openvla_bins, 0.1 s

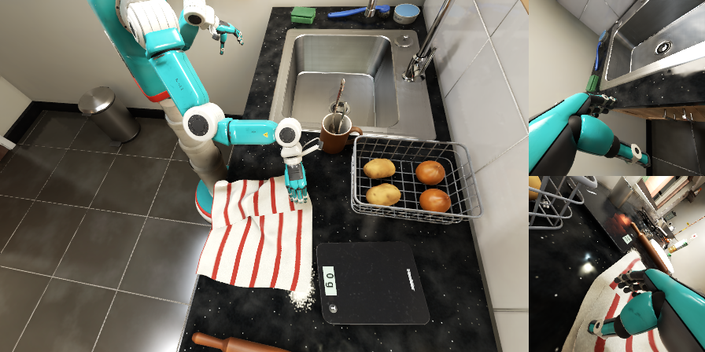R 99 36 639, 21 50 84, 5 85 -52, 53, tips 10 -1 82, 14 63 83, 3 63 83, -8 63 80, -18 62 71. L -109 -427 804, 9 47 88, -81 54 -21, 63, tips 10 8 81, 14 -69 82, 3 -70 83, -8 -70 80, -19 -69 68. Camera 625, -9 -47 -88

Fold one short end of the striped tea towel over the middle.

127 130 130 128 121 130 217 128 128 128 128 128 128 128 128 128 128 128 128 128 128 128 128 128 128 128 128 128 255 128 128 128 128 128 128 128 128 128 128 128 128 128 128 128
